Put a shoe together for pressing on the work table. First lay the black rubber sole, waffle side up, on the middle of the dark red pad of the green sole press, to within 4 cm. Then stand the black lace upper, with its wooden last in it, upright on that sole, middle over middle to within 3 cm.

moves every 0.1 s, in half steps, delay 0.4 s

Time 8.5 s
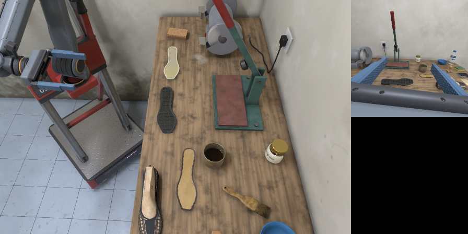C554 R416655410599507493492509401128e370614512

hold
R508502494
R521506483502502501500
R541512466506506502500
R556514449508510502497
R569514434508514502500
R574512423509520505500
R578510416511524505500
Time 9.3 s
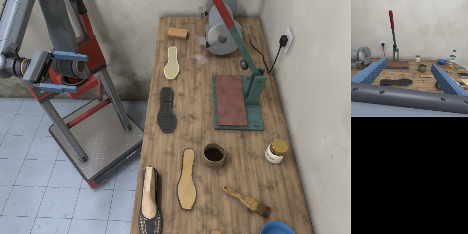C554 R419656408599508492491510401128e369613511

R578508416512526503496
R580510417512530503500
R581512421513532504500
R583516426515534504500
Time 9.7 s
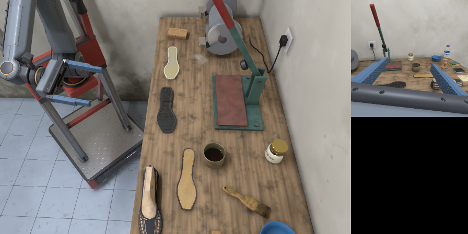C554 R434659394598511482481516403125e365612505

R583520434518534503496
R581524448520534504500
R576528461522534504500
R573534477523532507500
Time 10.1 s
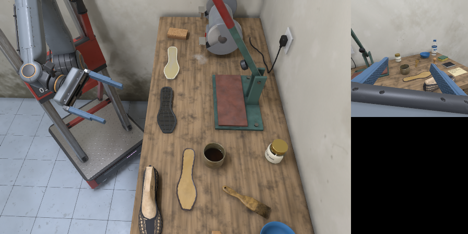C554 R451662377592517465461524411121e363612499

R569538491523532507496
R565544506525530507500
R559550521524528509500
R552554538524528511500
